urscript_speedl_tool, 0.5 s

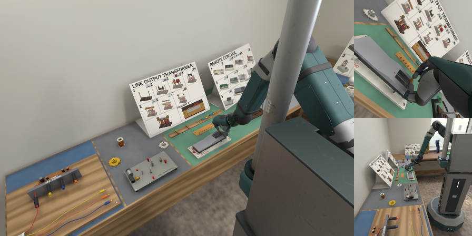R 173 737 820, 8 98 18, -54 -11 84, 10, tips 17 29 106, 18 64 108, 6 43 67. Base. Camera 785, -4 61 79, 100 6 0

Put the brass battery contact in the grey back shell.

speedl(in_tool([-0.003, 0.001, 0.009, 0.01, 0.01, 0.02]), a=5)
rq_move(237)
set_thumb([0.000, 0.000, 0.000])
set_index([0.000, 0.000, 0.000])
set_middle([0.000, 0.000, 0.000])
set_base([0.000, 0.000, 0.000])
